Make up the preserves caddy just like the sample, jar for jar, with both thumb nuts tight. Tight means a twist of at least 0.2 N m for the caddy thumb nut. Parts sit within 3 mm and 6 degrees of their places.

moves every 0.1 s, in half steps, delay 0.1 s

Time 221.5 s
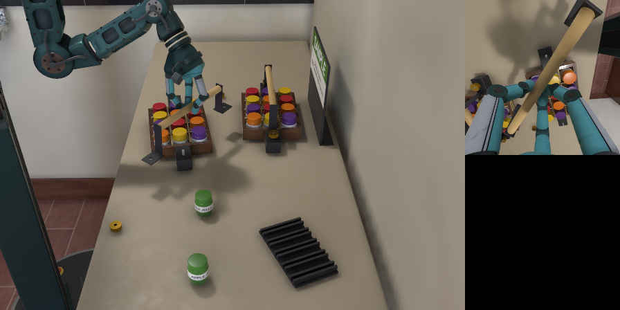C537 R468662521500600499415501552007t500477652i505503651m495503651e393628521

R468498572502438500500t500531482
R468498572502440500500
R472500566502442500500
R477500560502448500500
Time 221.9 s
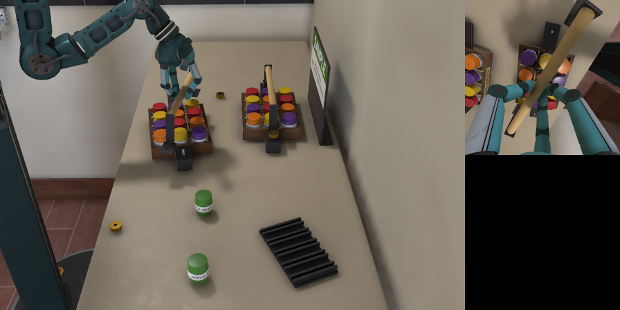C537 R461662536500600499400501509007t500477652i505503651m495503651e386628518

R482500547502460500500
R485500533502472502500
R490506517502484502500
R496512506
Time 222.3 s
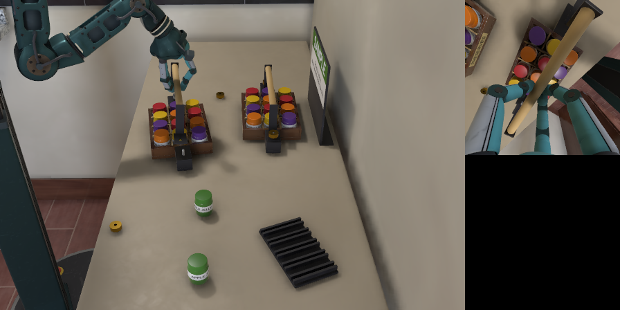C537 R457662545500600499402500482007t500477652i505503651m495503651e384627515

R498512500
R500506500
hold
hold
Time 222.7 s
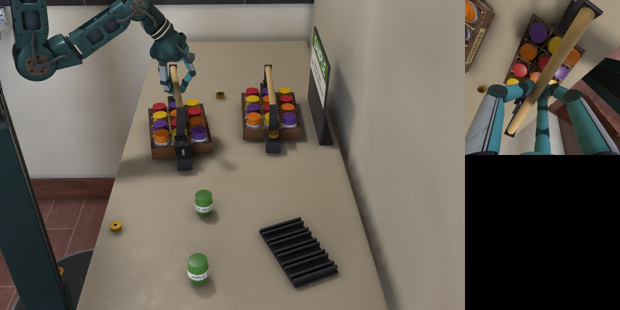C537 R457664546500600500402500481007t500477652i505503651m495503651e383627515

hold
R500502498500500496500
R498506496501502492500
R497508494501502490500
R497508494501502490500
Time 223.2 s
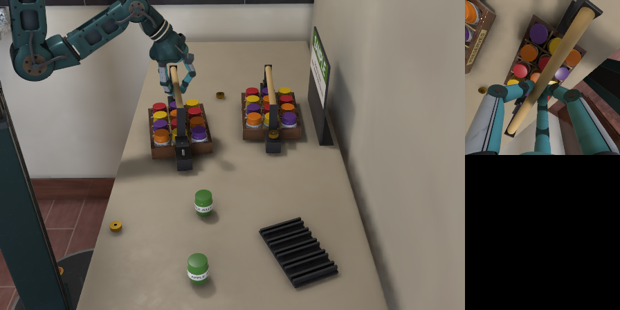C537 R457665545503600500402502481007t500477652i505503651m495503651e381627514

R497508494501502490500
R496510496
R498512498
R500512500
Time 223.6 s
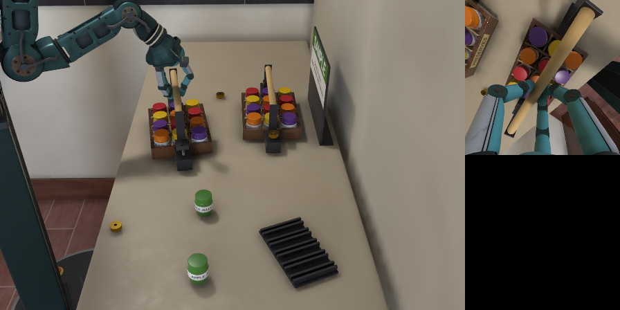C537 R456667544509600501402509483007t500477652i505503651m495503651e377626511

R500510500
R500510500
R498512500
R500512500
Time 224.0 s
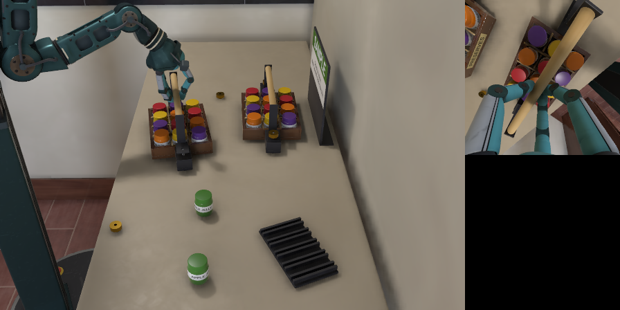C537 R456670544508600501402508483006t500478652i505503651m495503651e376626511

R500512500t500512493m533481468
R500510500
R500510500
R500510500t500513492i466480467m534481468
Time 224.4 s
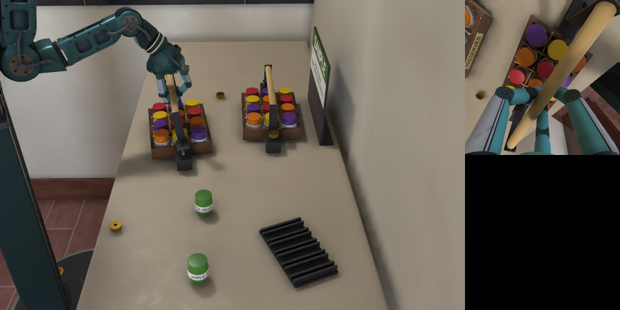C537 R456672544508600501402508483000t500494645i505503651m495503651e376626511

hold
hold
Ri465480466m534480467
Rt500514491
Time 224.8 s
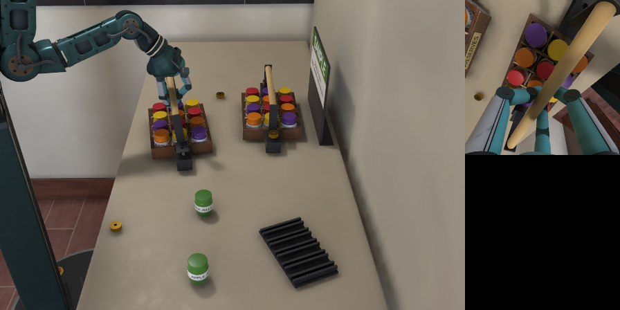C537 R456674544509600501402508483000t500494645i505503651m495503651e375626511

R500488500
R498464500
R498452500
R500468500
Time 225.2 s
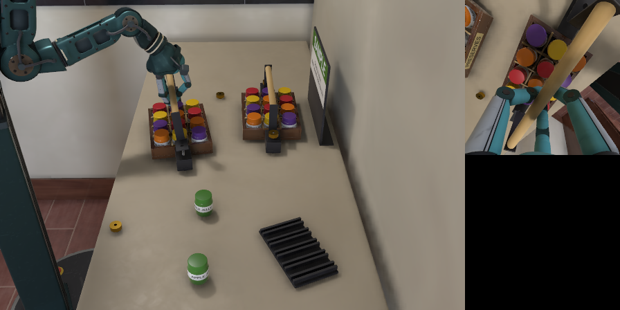C537 R456671544509600501402509483000t500494645i505503651m495503651e376626511

R502490500
hold
hold
hold
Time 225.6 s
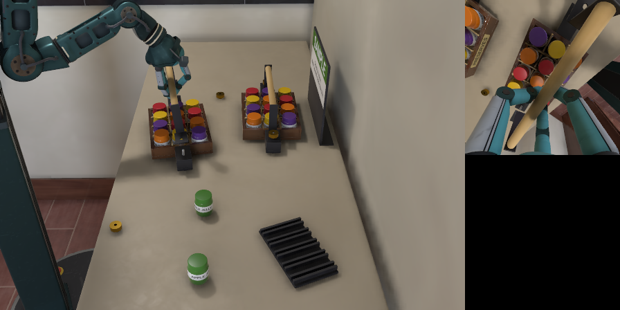C537 R456667544509600501402509483000t500494645i505503651m495503651e377626511

R498502500
R496504500500500498500
R494508499
R494508499500500498500
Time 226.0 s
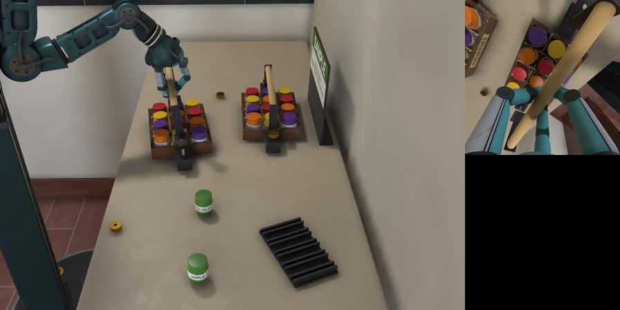C537 R456667544509600501402509483000t500494645i505503651m495503651e376626511

R496508500
R498510498
R500510498
R500506500
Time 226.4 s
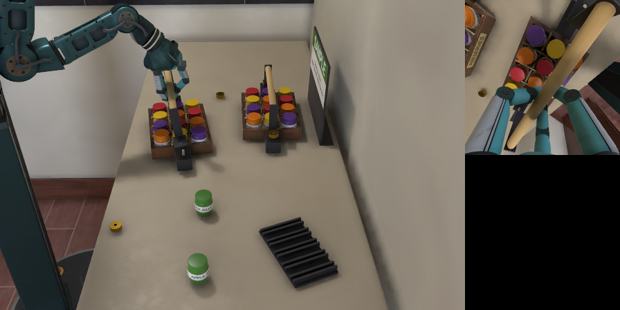C537 R455670544510600501402510483000t500494645i505503651m495503651e375625510

R500502504
hold
R498500502
R496500500
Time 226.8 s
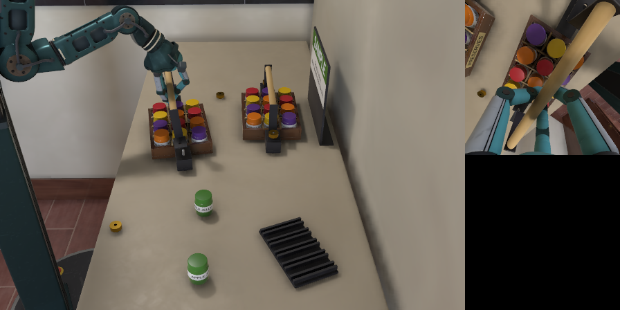C537 R455670544510600501402510483000t500494645i505503651m495503651e375625510

R496502498
R500506498
R502510498
R502510500
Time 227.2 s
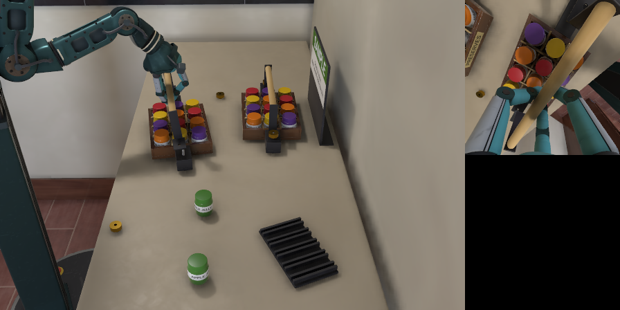C537 R455672544510600501402510483000t500494645i505503651m495503651e374625510

R502512500
R502512500
R502510500
R500508500
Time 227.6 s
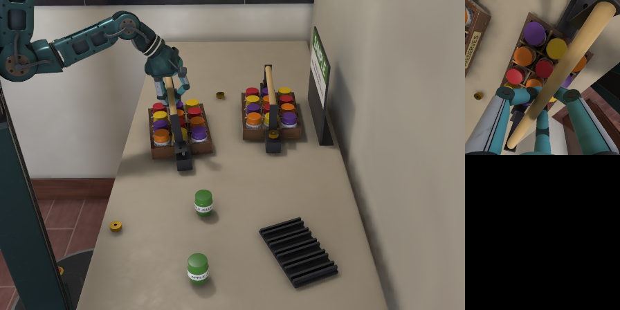C537 R455674544510600501402510483000t500494645i505503651m495503651e374625510

hold
hold
R500498500
R500494500
R502492500500500502500
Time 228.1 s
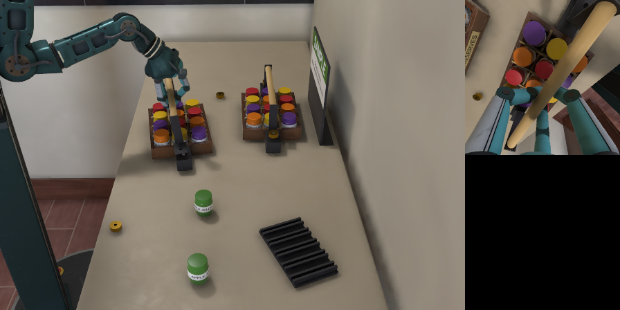C537 R455675544510600501402510483000t500494645i505503651m495503651e374625510

R506490503500500504500
R508492505499500508500
R512494505499500510500
R512496503499500510500
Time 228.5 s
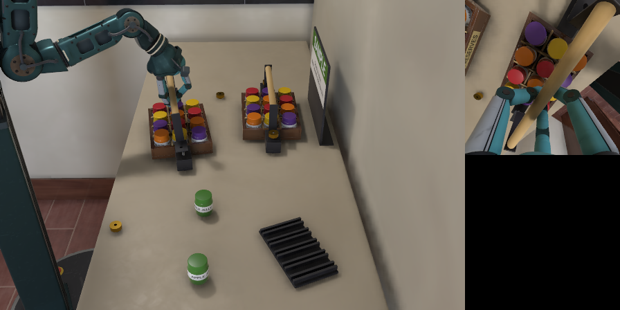C537 R456673545506600500402506483000t500494645i505503651m495503651e376626511

R510498503499500508500
R506500503499500506500
R504498502500500504500
hold
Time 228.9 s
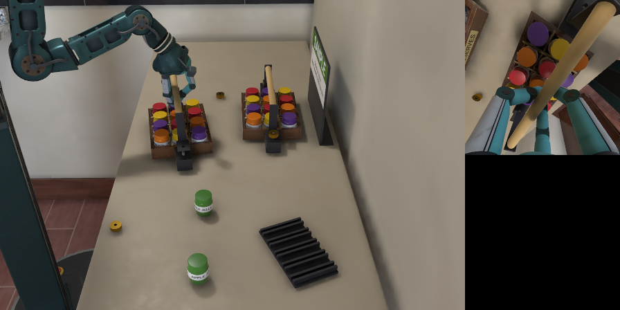C537 R458673545500600500402500483000t500494645i505503651m495503651e381627514

hold
hold
R498502498
R496502498
R496504500
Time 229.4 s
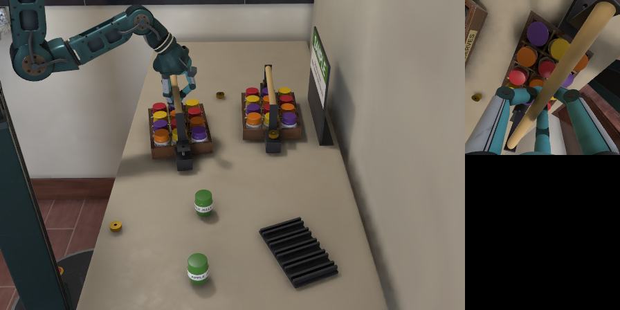C537 R458673545500600500402500483000t500494645i505503651m495503651e382627515

R498504500
R500506500
R500506500
R500506500
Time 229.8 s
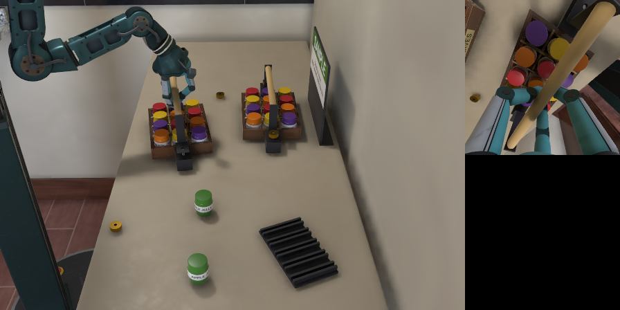C537 R458674545500600500402500483000t500494645i505503651m495503651e381627514

R500508500
R500510500
R498512500
R498514500
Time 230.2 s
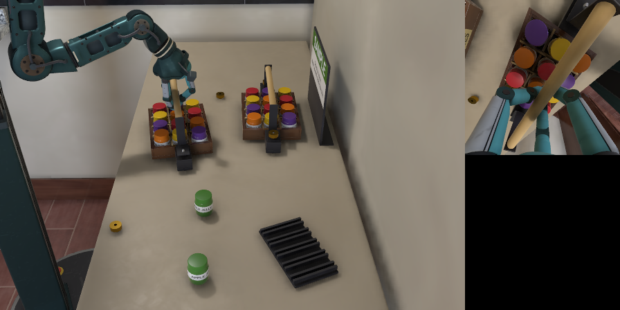C537 R458677545500600500402500483000t500494645i505503651m495503651e381627514

R500514500
R502510500
R500506498
hold
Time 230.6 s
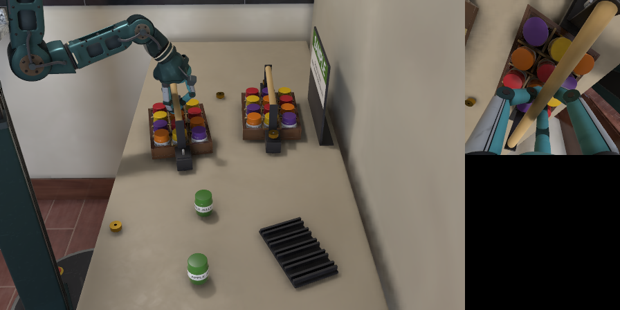C537 R458679545500600500402500483000t500494645i505503651m495503651e381627514

hold
R500500500
hold
R500502500t500513492i466480467m534481468
Rt500503497i478487480m521488481
R498502500t500482505i507504498m493504498
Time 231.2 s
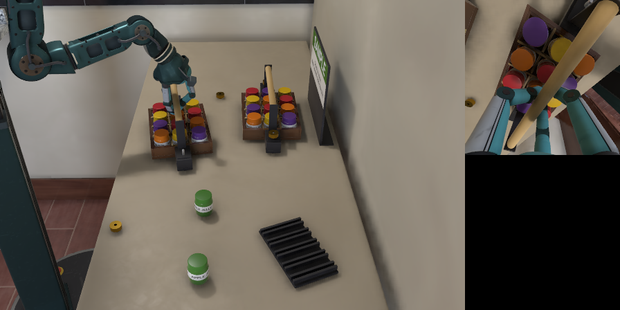C537 R458680545500600500402500483000t500494645i505503651m495503651e380627514

R496502500t500470507i528516501m472516501
R494500499t500472507i530517502m470517502
R494498499t500479503
R494498499
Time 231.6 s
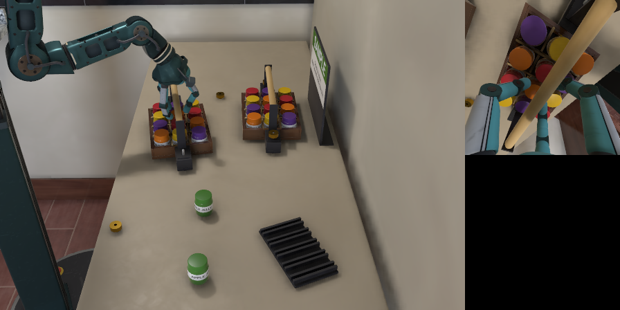C537 R457680545500600500402500483050t500466652i528516652m471517652e380627514

R496498500t500495500
Ri502501500
R500498500
hold
hold
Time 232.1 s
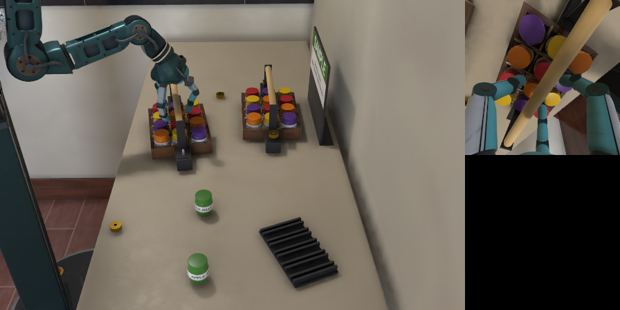C537 R456679545500600500402500483066t500459653i535520653m464521652e379627513

hold
R502486500
R502470500
R500458500
R498454502
